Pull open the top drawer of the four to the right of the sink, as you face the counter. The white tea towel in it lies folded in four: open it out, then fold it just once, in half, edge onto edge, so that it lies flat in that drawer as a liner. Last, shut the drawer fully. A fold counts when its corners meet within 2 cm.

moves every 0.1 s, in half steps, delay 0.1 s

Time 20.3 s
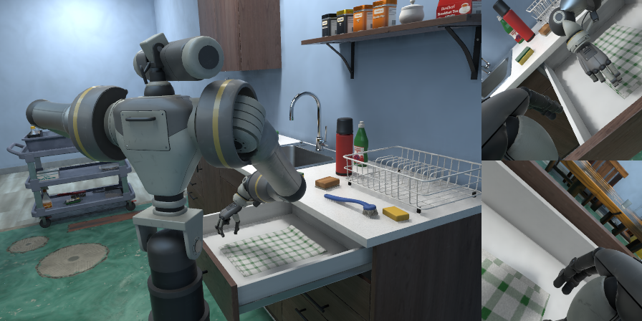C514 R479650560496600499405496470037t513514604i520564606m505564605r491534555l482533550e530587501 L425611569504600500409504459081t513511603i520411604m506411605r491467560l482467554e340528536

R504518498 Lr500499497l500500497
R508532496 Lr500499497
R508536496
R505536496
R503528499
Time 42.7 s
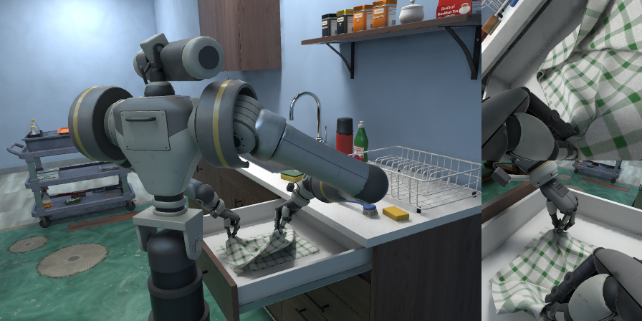C514 R522633525466583457450523584000t512530605i520539604m506539606r492536547l482535543e570572452 L481654559496600505409498459000t512470606i521459605m506457607r491464547l482465543e394572557

L497530498e503514492
L498524499e503514492
L498520499e502510494
Le502506497
L500506500
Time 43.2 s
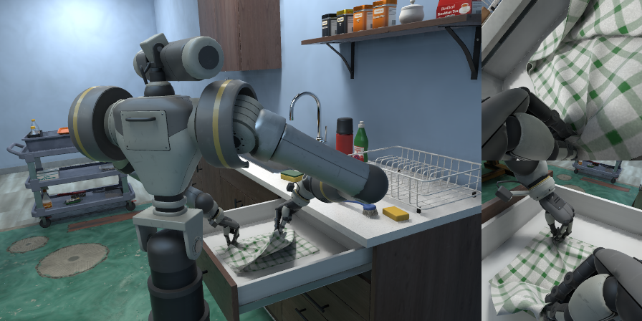C514 R522633525466583457450523584000t512530605i520539604m506539606r492536547l482535543e570572452 L481660559496600506409499459000t511470606i521459605m506457607r491464547l482465543e395574555

hold
hold
L497506498
L494506498t503478492i498504498m498507495r500501501l500500501
L492506497t502499498i501488502m499492499r500501503l501502504
L492506497t501513498i500480500m499483499r500501504l500501504
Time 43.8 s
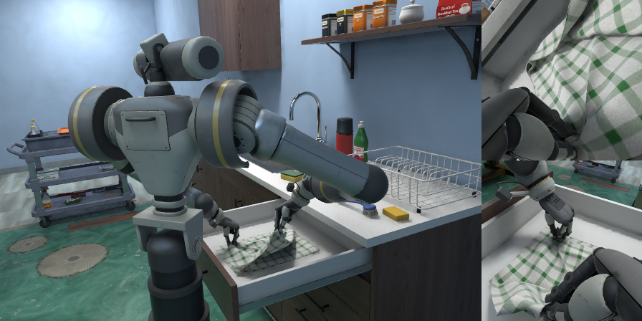C514 R522633525466583457450523584000t512530605i520539604m506539606r492536547l482535543e570572452 L480661558496600506409499459001t511469606i521456606m505454606r491465549l482466544e394575555

L492504497t502517498i499481499m500482499r500501503l500501505
L494504498t500516499i499481498m500486499
L496502499t500507500i498486499m500493500r500500502l501501502
L496500499t500501500i499490499m500497500r500500502
L495500497i500497500l501500501
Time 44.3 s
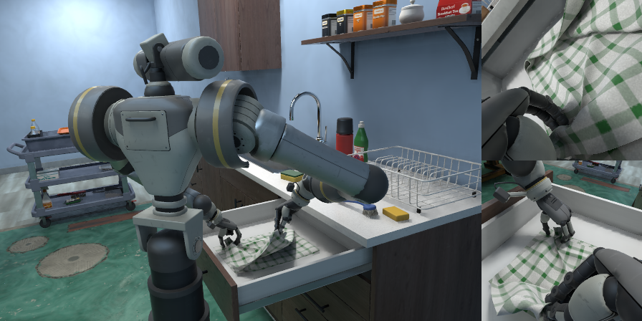C514 R522633525466583457450523584000t512530605i520539604m506539606r492536547l482535543e570572452 L479661558496600506409499459039t513485604i519431604m505435605r491465553l482467549e393575554

L495500497t500499500i501504501r500500502l500500501
L494500498i501506501
L494502498m500501500
L495502497i500503500m500502500r500501501
L495500497
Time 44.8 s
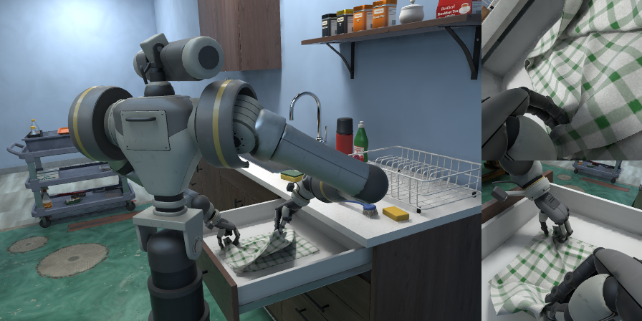C514 R522633525466583457450523584000t512530605i520539604m506539606r492536547l482535543e570572452 L477661557496600506409499459037t513484604i520435605m505435605r491466555l482467550e391575554

Li500503500
Li500503501
L500502500
hold
hold
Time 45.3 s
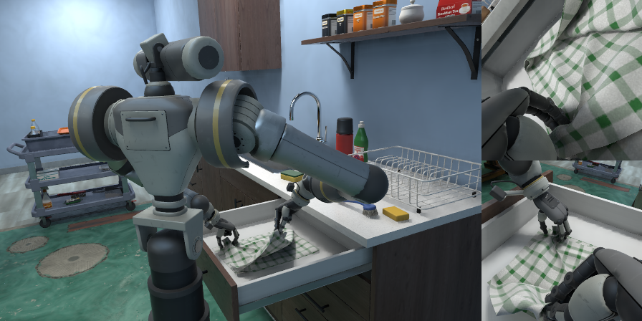C514 R522633525466583457450523584000t512530605i520539604m506539606r492536547l482535543e570572452 L477661557496600506409499459035t513484604i520437606m505436605r492466555l482467550e391575554

hold
L498490499
L498476499
L499468502i500500499
L498468503i500499499e492476512
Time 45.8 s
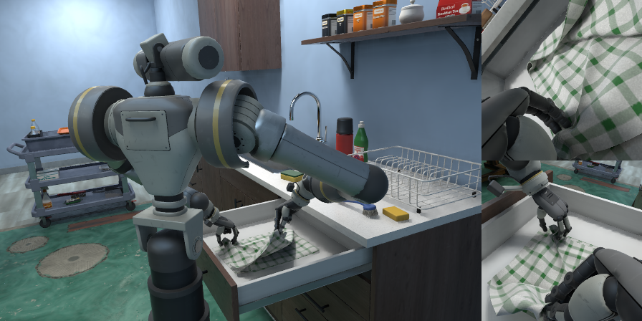C514 R522633525466583457450523584000t512530605i520539604m506539606r492536547l482535543e570572452 L477657557496600506409499459034t513484604i520439606m505436605r492466555l482467550e389573555

L497468501i500498500e492476512
L497470501e492480509
L497484501e494488505
L499494502
L500500500
